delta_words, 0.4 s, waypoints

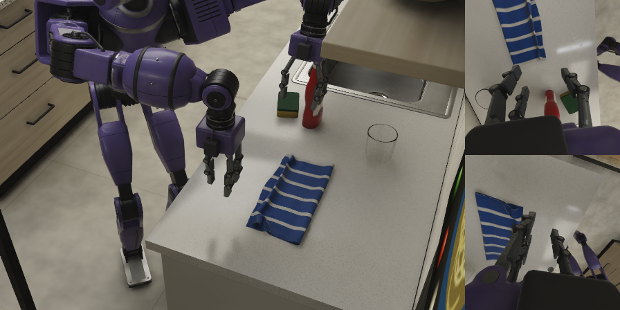R -22 940 1015, 0 100 -1, -93 1 36, 40. L 182 884 1272, -13 96 -25, -91 -1 41, 80. Camera 1068, 0 65 76, 100 0 0

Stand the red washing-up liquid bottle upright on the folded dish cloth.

R left 81 up 26 away 11 tipaway 1 L right 25 up 48 away 56 tipnear 14 cw 3 tipleft 7 open 24
